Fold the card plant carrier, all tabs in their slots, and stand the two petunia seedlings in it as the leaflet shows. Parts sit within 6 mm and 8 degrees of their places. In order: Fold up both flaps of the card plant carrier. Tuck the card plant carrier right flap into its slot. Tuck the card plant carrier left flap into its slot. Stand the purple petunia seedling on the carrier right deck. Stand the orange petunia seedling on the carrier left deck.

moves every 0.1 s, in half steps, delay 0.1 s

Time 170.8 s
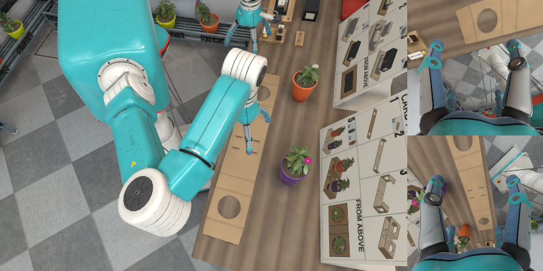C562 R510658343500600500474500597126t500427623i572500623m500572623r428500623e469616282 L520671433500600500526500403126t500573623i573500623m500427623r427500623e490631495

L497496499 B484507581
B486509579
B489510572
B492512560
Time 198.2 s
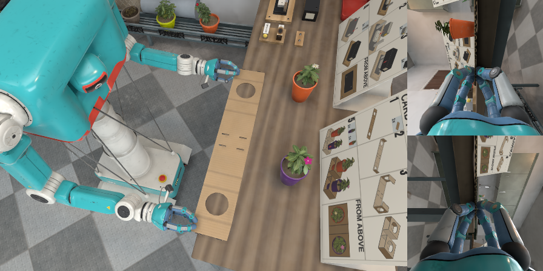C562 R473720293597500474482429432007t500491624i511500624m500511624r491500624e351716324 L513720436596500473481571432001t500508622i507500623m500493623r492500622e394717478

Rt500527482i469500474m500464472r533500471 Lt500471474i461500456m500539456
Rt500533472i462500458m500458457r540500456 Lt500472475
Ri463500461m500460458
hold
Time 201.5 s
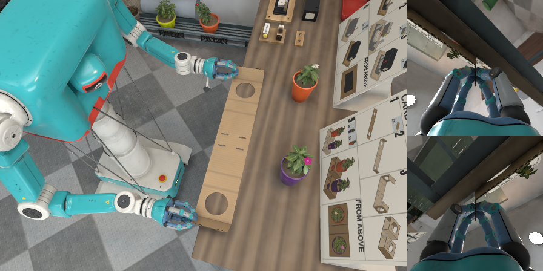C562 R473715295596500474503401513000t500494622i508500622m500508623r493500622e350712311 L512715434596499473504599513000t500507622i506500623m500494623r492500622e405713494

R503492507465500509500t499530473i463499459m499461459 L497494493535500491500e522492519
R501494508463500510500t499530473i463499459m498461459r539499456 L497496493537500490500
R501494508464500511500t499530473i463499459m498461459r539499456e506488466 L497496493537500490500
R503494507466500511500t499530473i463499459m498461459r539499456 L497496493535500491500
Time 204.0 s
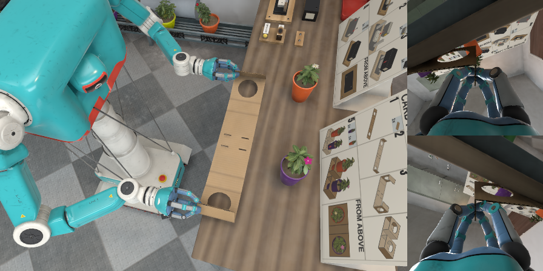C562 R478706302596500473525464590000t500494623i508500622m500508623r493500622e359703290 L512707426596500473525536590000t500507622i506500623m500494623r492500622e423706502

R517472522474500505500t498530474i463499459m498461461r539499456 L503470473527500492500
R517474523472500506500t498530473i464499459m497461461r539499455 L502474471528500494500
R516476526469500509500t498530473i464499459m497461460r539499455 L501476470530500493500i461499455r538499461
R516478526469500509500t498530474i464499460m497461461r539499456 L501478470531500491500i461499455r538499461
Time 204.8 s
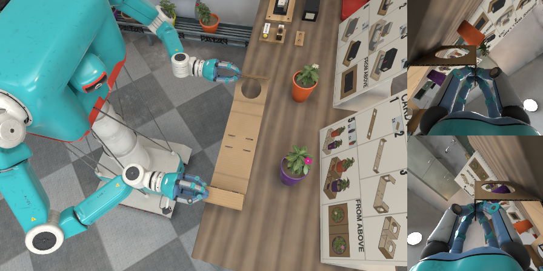C562 R484697310596500473527508596000t500494623i508500622m500508623r493500622e372698285 L513698415596500473527492596000t500507622i506500623m500494623r492500622e435702497

Rt498530473i464499460m497461461r539499455 L499496498t500473478i461499455r538499461
Rt498530473i464499460m497461461r539499455 Li461499455r538499461
R501496502500500500500t498530473i464499460m497461461r539499455 L499496498502500499500i461499455r538499461
R502494510491500503500t498530473i464499460m497461461r540499455 L499494492509500497500i461499454r538499460
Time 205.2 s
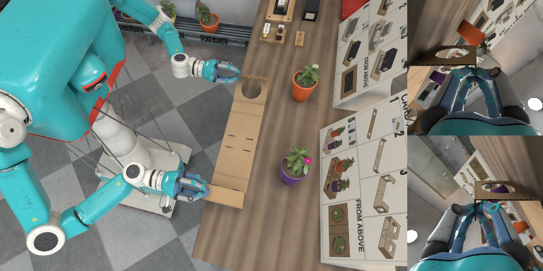C562 R484697311596500474526511596000t500494623i508500622m500508623r493500622e373698284 L513697415596501473527489596000t500507622i506500623m500494623r492500622e436702497

R504490518481500505500t498530473i464499460m497461461r540499455 L496492484517500494500i461499454r538499460
R507488523474500505500t498530473i464499460m497461461r540499455 L493490477527500492500i461499454r538499460e523492487
R506490528469500507500t498530473i464499460m497462461r540499455 L494488472533498492500i461499454m500540454r538498460
R507490531465500509500t498530473i464499460m497462461r540499455 L493490470535498491500i461499454r538498460
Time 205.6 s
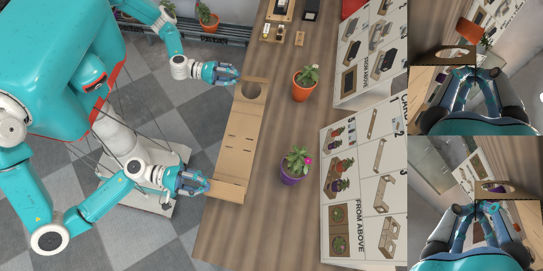C562 R485696315597500474525527593000t500494623i508500622m500508623r493500622e376697284 L512696411596500473526473593000t500507622i506500622m500494623r492500622e439701495

R508492533465500509500t498530474i464499460m497462461r540499455 L493492469534500489500i461499454r538498460
R508494533465500509500t498530474i464499461m497462462r540499455 L493496469534500489500i461499454r538498460
R507498531465500509500t498530474i464499461m497462462r540499455 L490498467535500491500i461499454r538498460
R507500531465500509500t498530474i464499461m497462462r540499455 L490498467535500491500i461499454r538498460
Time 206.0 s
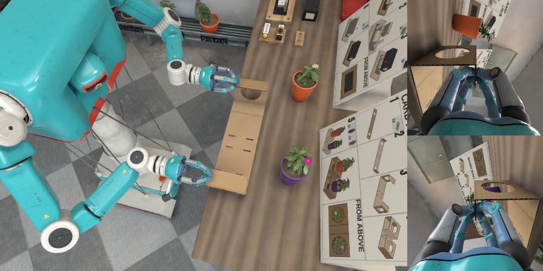C562 R487695322597500474522552582000t500494623i508500622m500508623r493500622e382697285 L510695404596500473523448582000t500507622i506500623m500494623r492500622e444700490

R507502531465500509500t498530474i464499461m497462462r540499455 L491500469534500489500i461499454r538498460
R509504531465500509500t498530474i464499461m497462462r540499455 L493502470534500489500i461499454r538498460
R509506529465500509500t498530474i464499461m497462462r540499455 L493504470535500491500i461499454r538498460e521490475
R507506523470500507500t498530474i464499461m497462462r540499455 L493506475530500493500i461499454r538498460
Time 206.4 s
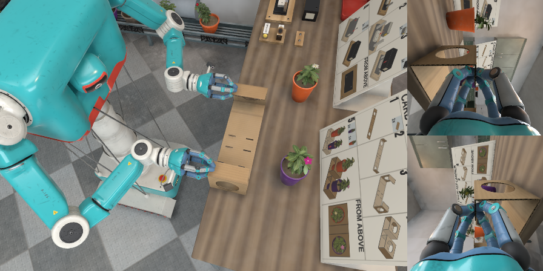C562 R489696329596500474518574565000t500494623i508500622m500508623r493500622e389696288 L508696398596500473518426565000t500507622i506500622m500494623r492500622e447699484

R505506519477500507500t498530474i464499461m497462462r540499455 L495504481523500493500i461499454r538498460
R503506514481500505500t498530474i464499461m497462462r540499455 L494504485519500493500i461498454r538498460
R502504510486500503500t498530474i464499461m497462462r540499455 L496502489513500495500i461498454r538498460
R501500502498500501500t498530474i464499461m497462462r540499455 L499498498502500499500i461498454r538498460
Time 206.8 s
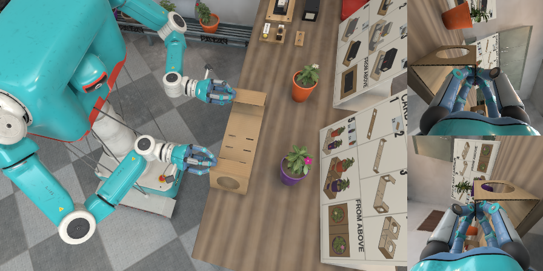C562 R490698333596500473514585551000t500494623i508500622m500508623r493500622e393696290 L507697393596500474514415551000t500507622i506500622m500494623r492500622e450697480

R497494493510500498500t498530474i464499461m497462462r540499455 L501494508491500503500t500474478i461498454r538498460
R494490483519500495500t498530474i464499461m497462462r540499455 L502490516481500505500i461498454r538498460
R492490479525500493500t498530474i464499461m496462462r540499455e484496487 L503490518476500505500i461498454r538498460
R495490481525500493500t498530474i464499461m496462462r540499455 L503490518478500504500i461498454r538498460
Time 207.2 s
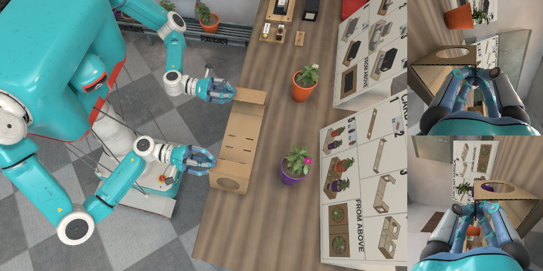C562 R489697331596500473516580558000t500494622i508500622m500508623r493500622e392696290 L508697395596500474516421559000t500507622i506500622m500494623r492500622e449698481

R496492482521500494500t498530474i464499461m496462462r540499455 L504492516481500505500i461498454r538498460
R498494488t498530474i464499461m496462462r540499455 L502494510i461498454r538498460
Rt498530474i464498461m496462462r540499454 Li461498454r538498460
R499496498502500499500t498530474i464498461m496462462r540499454 Li461498454r538498460
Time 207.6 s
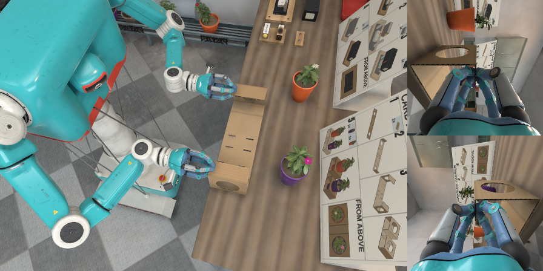C562 R489696328596500473518573566000t500494623i508500622m500508623r493500622e389696288 L508696398596500474519428567000t500507622i506500622m500494623r492500622e448698484

Rt498530474i464498461m496462462r540499454 Li461498454r538498460
Rt498530474i464498461m496462462r540499454 Li461498454r538498460
Rt498530474i464498461m496462462r540499454 Li461498454r538498460
Rt498530473i464498461m496462462r540499454 Lt500486491i475499481m500526481r523498484
Rt498530473i464498461m496462462r540499454 Lt500499500i499500500m500501500r501500500
Rt498530474i464498461m496462462r540499454 Lt500501500i501500500m500499500r499500500
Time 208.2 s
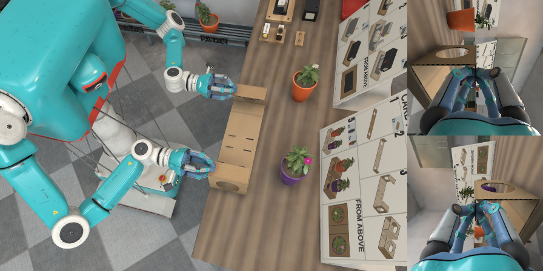C562 R488696328596500473518572567000t500494622i508500622m500508623r493500622e389696288 L508696398596500474518428567000t500507622i506500623m500494623r492500622e448698484

Rt498530474i464498461m496462462r540499454 L500498500t500502500i502500500m500497500r497500500
Rt498530474i464498462m496462463r540499454 Lt500503499i503500499m500497499r497500499
Rt498530474i465498462m496462463r540499454 Lt500508500i510500499m500490499r492500500
Rt498530474i465498462m496462463r540499454 Lt500510500i512500499m500489499r490500500
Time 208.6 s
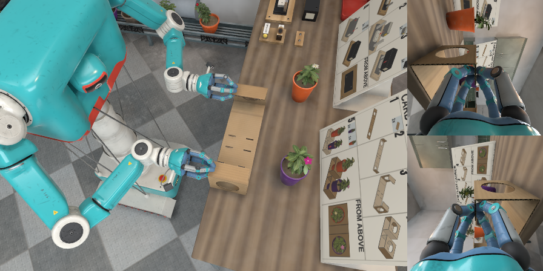C562 R488696328596500473518572567000t500494623i508500622m500508623r493500622e389696288 L508696398596500474518428567007t500511622i509500623m500490623r489500622e448698484

Rt498530474i465498462m496462463r540499454 Lt500509500i509500500m500492500r490500500
Rt498530474i465498462m496462463r540499454 Lt500503501i506500501r492500501
Rt498530474i465498462m496462463r540499454 Lt500499501i504500501m500499501
Rt498530474i465498462m496462463r540499454 Li500500501r499500501
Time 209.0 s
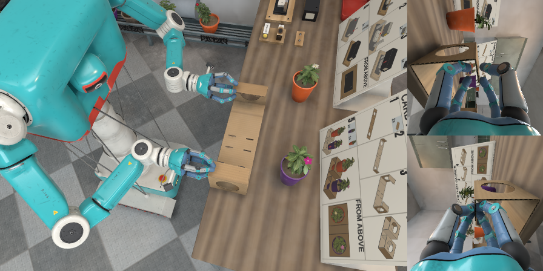C562 R489696328596500473518572567000t500494623i508500622m500508623r493500622e389696288 L508696398596500474518428567026t500521623i519500622m500481622r478500622e448698484

Rt498530474i465498462m496462463r540499454 Lr503500500
Rt498530474i465498462m496462463r540499454 Lr504500500
Rt498530474i465498462m496462463r540499454 Lt500498499r504500500
Rt498530474i465498462m496462463r540499454 Li499500500
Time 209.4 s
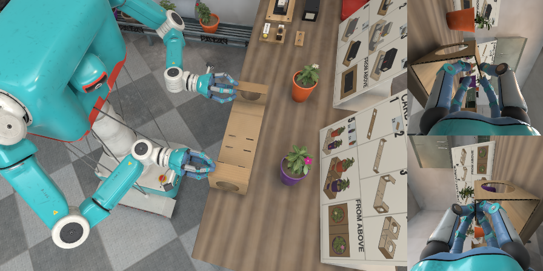C562 R489696328596500473518572567000t500494623i508500622m500508623r493500622e389696288 L508696398596500474518428567025t500520624i520500623m500481623r479500623e448698484

Rt498530474i465498462m496462463r540499454
Rt498530474i465498462m496462463r540499454
Rt497530474i465498462m496462463r540499454 L498496501498500501500t500505499i506500500m500494500r494500500
Rt497530474i465498462m496462463r540499454 L498494501496500501500t500506499
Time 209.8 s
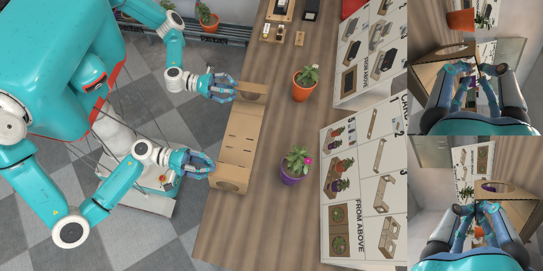C562 R488696328596500473518572567000t500494623i508500622m500508623r493500622e389696288 L508696398596500474518428567025t500519623i519500623m500481623r481500623e448698484

Rt497530474i465498462m496462463r540499454 L499490503t500506499
Rt497530474i465498462m496462463r540498454 L497488503t500504500
Rt497530474i465498462m495462463r540498454 L491488505t500501500
Rt497530474i465498462m495462463r540498454 L484488508t500499501
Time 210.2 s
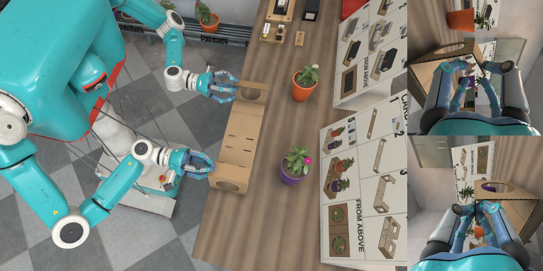C562 R489696328596500473518572567000t500494622i508500622m500508623r493500622e389696288 L508695399596500474519429568037t500526622i525500623m500475623r475500623e448698484

Rt497530474i465498463m495462464r540498454 L476490509499502503500
Rt497530474i465498463m495462464r540498454 L471496509500502506500
Rt497530474i465498462m495462463r540498453 L469502503505504513500
Rt497530474i465498462m495462463r540498453 L468510488507508523500e504498499
